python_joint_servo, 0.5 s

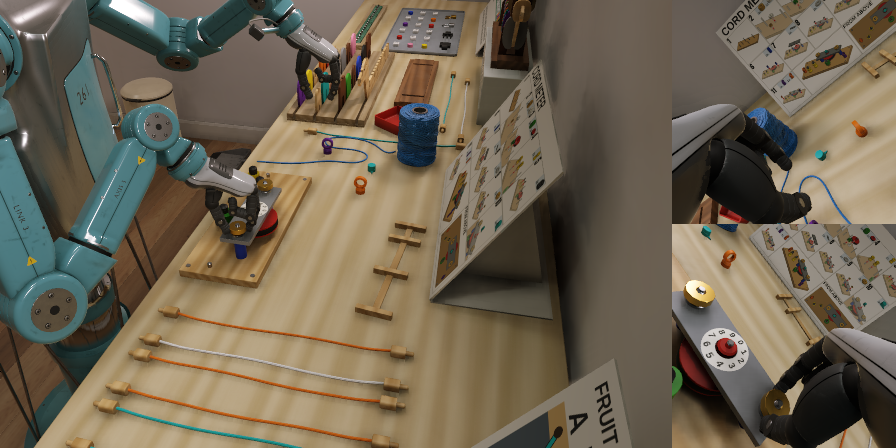R joints 7 18 -40 139 -14 -103 44, 345 -126 81, 0 0 -100, 100 -10 0, 12, tips 14 27 124, 18 63 126, 7 45 63. L joints 46 30 -30 109 36 -89 22, 536 180 175, 0 0 -100, -95 30 0, 17, tips 15 -25 124, 15 -69 126, 7 -44 74. Torso joints 325. Base. Camera 376 -909 643, 14 79 -59, 98 -18 -1
right.servo_j([0.121, 0.309, -0.699, 2.430, -0.244, -1.790, 0.767])
right.gripper.move(0.012)
right.move_thumb(0.014, 0.027, 0.124)
right.move_index(0.018, 0.063, 0.126)
right.move_middle(0.007, 0.045, 0.063)
left.servo_j([0.796, 0.518, -0.529, 1.897, 0.627, -1.555, 0.378])
left.gripper.move(0.017)
left.move_thumb(0.015, -0.025, 0.124)
left.move_index(0.015, -0.069, 0.126)
left.move_middle(0.007, -0.044, 0.074)
torso.move(0.325)
base.move(0.000, 0.000, 0.000)

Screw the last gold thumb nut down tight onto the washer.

right.servo_j([0.117, 0.258, -0.717, 2.411, -0.338, -1.841, 0.823])
right.gripper.move(0.000)
right.move_thumb(0.025, 0.052, 0.116)
right.move_index(0.019, 0.039, 0.116)
left.gripper.move(0.016)
left.move_thumb(0.016, -0.025, 0.124)
